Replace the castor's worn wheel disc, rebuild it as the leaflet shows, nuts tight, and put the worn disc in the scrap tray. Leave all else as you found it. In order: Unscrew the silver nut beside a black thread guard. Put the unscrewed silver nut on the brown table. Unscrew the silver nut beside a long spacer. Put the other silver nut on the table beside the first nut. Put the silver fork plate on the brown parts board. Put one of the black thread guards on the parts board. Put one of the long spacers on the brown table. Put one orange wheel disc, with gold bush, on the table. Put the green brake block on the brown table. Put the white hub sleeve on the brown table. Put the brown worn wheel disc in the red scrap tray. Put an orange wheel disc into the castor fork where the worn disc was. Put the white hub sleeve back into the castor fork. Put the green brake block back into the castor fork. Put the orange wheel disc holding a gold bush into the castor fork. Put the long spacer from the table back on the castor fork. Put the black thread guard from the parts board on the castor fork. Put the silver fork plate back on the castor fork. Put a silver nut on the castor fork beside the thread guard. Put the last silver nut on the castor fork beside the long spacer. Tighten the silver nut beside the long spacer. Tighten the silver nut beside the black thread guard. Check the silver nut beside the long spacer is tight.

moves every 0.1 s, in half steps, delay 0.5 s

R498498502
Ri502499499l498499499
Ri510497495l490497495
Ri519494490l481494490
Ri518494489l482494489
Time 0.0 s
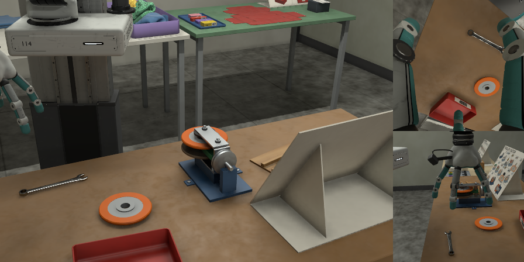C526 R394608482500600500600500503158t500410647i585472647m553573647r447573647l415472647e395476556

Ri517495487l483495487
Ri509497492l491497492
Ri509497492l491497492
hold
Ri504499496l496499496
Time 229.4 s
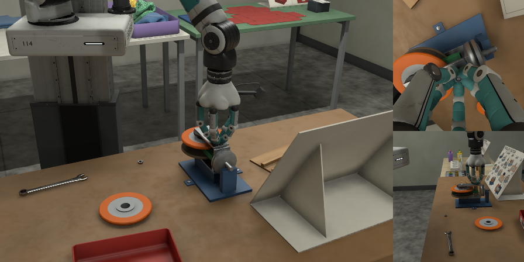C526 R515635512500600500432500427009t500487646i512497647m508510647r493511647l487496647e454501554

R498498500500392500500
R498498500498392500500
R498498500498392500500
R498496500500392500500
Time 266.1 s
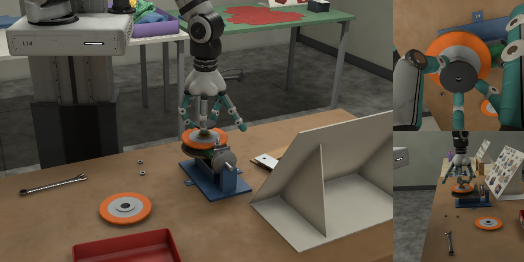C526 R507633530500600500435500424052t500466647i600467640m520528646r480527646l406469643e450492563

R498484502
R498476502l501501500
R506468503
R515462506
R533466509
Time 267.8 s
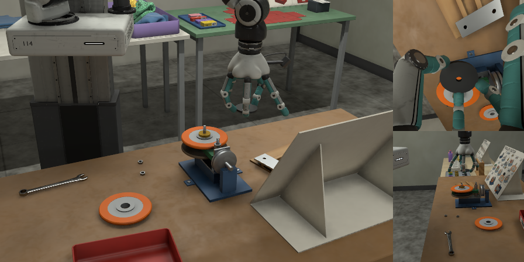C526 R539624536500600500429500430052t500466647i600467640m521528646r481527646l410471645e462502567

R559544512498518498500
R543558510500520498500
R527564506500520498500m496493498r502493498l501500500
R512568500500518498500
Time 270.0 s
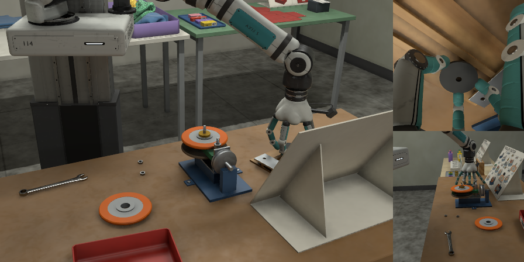C526 R568657540500600500406500466052t500466647i600467640m520528646r480527646l411471645e480548568

hold
Rr503495498
hold
hold
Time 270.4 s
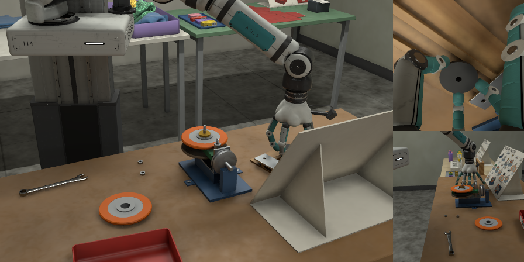C526 R568659540500600500406500466052t500466647i600467640m520528646r480527646l411471645e480550568

R498500502
R498502502
R498504502
R498502502
R496502501
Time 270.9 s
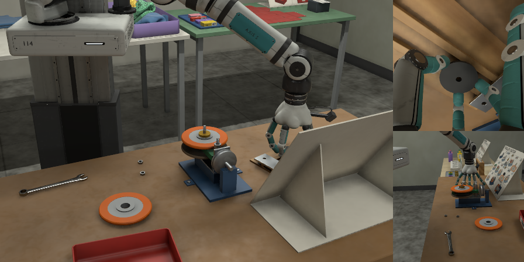C526 R568660540500600500406500466052t500466647i600467640m520528646r480527646l411471645e480550568

R496502501
R496504501
R498504502
R496504501
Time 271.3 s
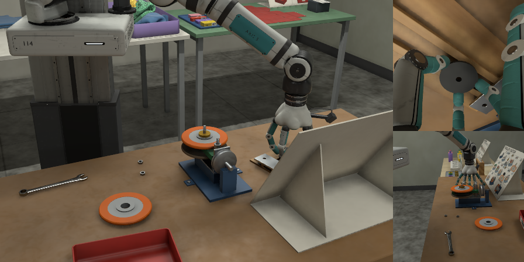C526 R568661540500600500406500466052t500466647i600467640m520528646r480527646l411471645e480552568

R496496501
R496496501
hold
hold
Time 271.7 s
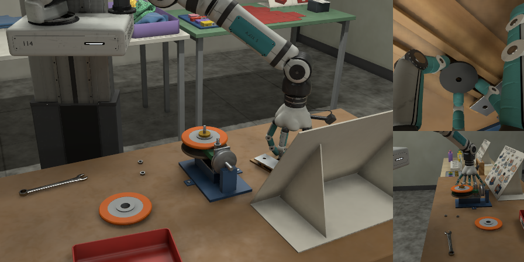C526 R568662540500600500406500466052t500466647i600467640m520528646r480527646l411471645e481553568

hold
hold
Rt500505498m498496499r502497499
Rt500501500m500499500r500499500
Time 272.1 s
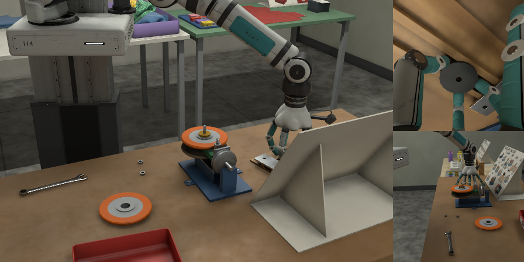C526 R568662540500600500406500466052t500466647i600467640m520528646r480527646l411471645e480552568

Rt500499500m500501500r500501500
Rm500501500r499501500
Rt500499500m501501500
Rr499501500
Rt500495500i502499499m503503500r497504500l497499499
Rt500494500i506498495m503504500r497504500l489496494
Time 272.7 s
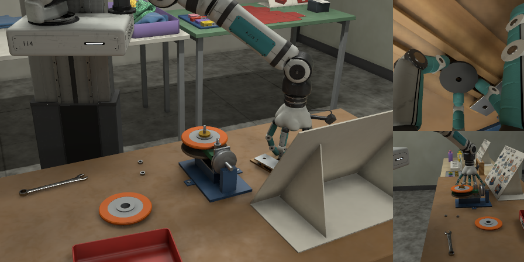C526 R568662540500600500406500466055t500464647i600467640m521530647r480528646l411471645e480552568

Rt500496500i508497493m502503500l487496492
Ri507498495r498502501l487496492
Rl490497493
Ri509497492r499501500l492497494
Ri505498495l493497494
Ri505499495
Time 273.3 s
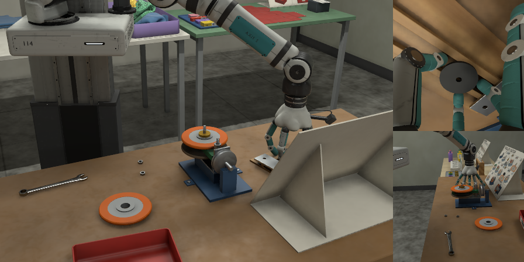C526 R568662540500600500406500466064t500459647i601467639m524533647r477532646l405469642e480552568

Rl496499497
R496496501
R496492501
R496484501
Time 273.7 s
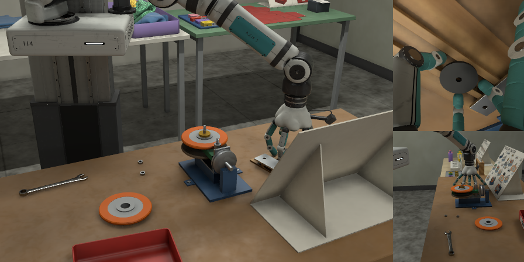C526 R568662540500600500406500466066t500458647i609464633m524533647r476533647l392465633e480552568

R498472502500502500500
R498460502500504500500
R496450501500506500500
R496438501t500501500
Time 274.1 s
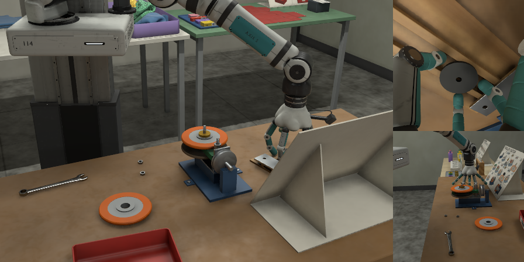C526 R568662540500600500406500466067t500458647i612464629m524533647r475533646l387463629e480552568

R494426499500504500500t500505498i499500501m498497499r502498499l501500501
R492416499500506500500t500502500i500499500m499499500r501500500l501500500
R490414499500506500500t500502500m498498500r502498500
R480416495500506500500t500502500i499500501m499498500
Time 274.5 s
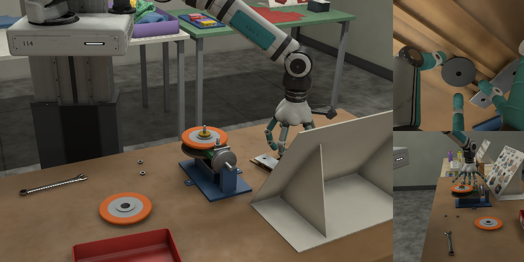C526 R568655540500600500405500468067t500458647i613464629m524533647r475533646l387463629e480545568

R463422489500506500500t500501500i500501500m500499500r500500501l497499497
R446434480500506500500t500503500m498497500r501498500
R433456470500506502500t500503500i501500499r503496500
R425474461500506502500t500504500m497496500
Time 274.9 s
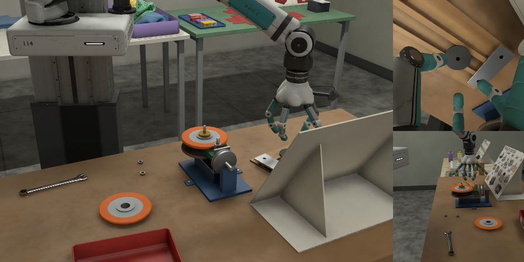C526 R567640540500600500404500471063t500461646i612463629m523532646r476533646l389464631e477532568

R421486460t500503500r503496500
R421492460500504500500t500503499i499500501m498498499r501498499l498499498
R419496460500506500500t500501500i500499500m499500500r500499500l497499497
R419498458500506500500t500503500m498497500r502497500
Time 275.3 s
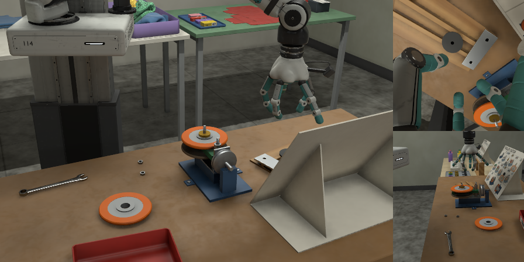C526 R559625536501600500403501476058t500464646i612464629m522530646r478531647l390464632e470515567

R420496454500506502500t500503501
R422496455500506502500t500504500m498496500r503497500
R427496459500506500500t500501500i500501500m500499500r501500500
R434502468500506500500t500504498i498501502m498497499r502497499l499500499
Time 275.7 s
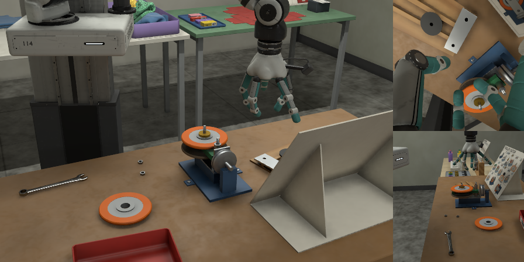C526 R542622527501600500402501479049t500468646i612464629m519526646r481527646l390464632e461504563

R447516476t500502500i500501500m499499500r501498500l497499497
R464530485500504502500t500503501m497497501r502497501l497499497
R481534491500504502500t500503501i501500499r502497501
R492528497500504500500t500504500m497496500r503496500
